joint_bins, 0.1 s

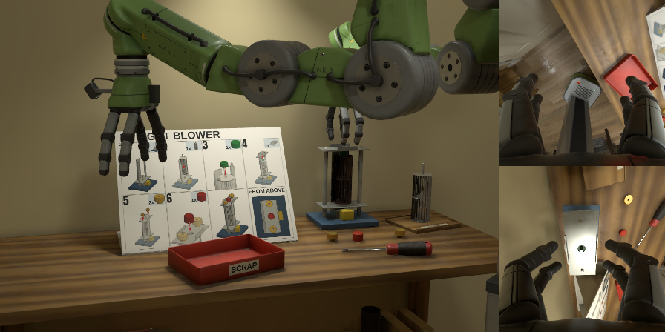R joints 25 21 57 30 127 138 -45, 567 -426 1086, 0 0 -100, -84 54 0, 70, tips 19 -43 146, 18 43 146, -18 43 147, -18 -43 146. L joints 11 -8 88 35 117 152 -138, 516 280 1113, 0 0 -100, 45 -89 0, 126, tips 18 74 147, 18 -74 147, -18 -74 147, -18 74 147. Torso joints 847. Base. Camera -372 916 1298, 68 -71 -18, -72 -69 0

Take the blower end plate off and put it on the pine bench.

128 128 125 129 130 125 130 142 128 128 128 128 128 128 128 128 128 128 128 128 128 128 128 128 128 128 128 255 128 128 128 128 128 128 128 128 128 128 128 128 128 128 128 128
